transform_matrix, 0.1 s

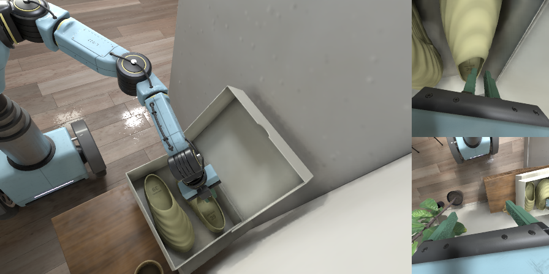R 421 -16 1169, 0 0 -100, 0 100 0, 110. L 668 483 798, 37 36 -86, 6 91 40, 18. Camera 766 220 1531, -33 43 -84, 54 82 20
right matrix: -1.000 0.000 0.000 0.421 0.000 1.000 0.000 -0.016 0.000 0.000 -1.000 1.169; gripper: 0.110
left matrix: -0.926 0.056 0.375 0.668 0.199 0.913 0.357 0.483 -0.322 0.405 -0.856 0.798; gripper: 0.018

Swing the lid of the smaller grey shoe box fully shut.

left matrix: -0.921 0.050 0.386 0.651 0.200 0.912 0.358 0.481 -0.334 0.407 -0.850 0.841; gripper: 0.020
